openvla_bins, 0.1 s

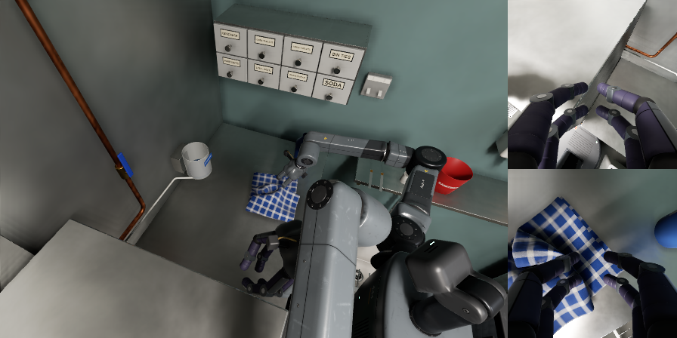R 166 47 1284, -21 40 89, 77 -50 41, 39, tips 22 -29 176, 22 29 176, -22 29 176, -22 -29 176. L 2 229 564, -65 56 52, -16 -76 63, 14, tips 22 16 176, 22 -17 176, -22 -16 176, -22 16 176. Camera 1078, 1 -64 -77

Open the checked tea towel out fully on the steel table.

130 125 130 129 129 135 67 128 128 128 128 128 128 128 128 128 128 128 128 128 128 128 128 128 128 24 128 128 128 128 128 128 128 128 128 128 128 128
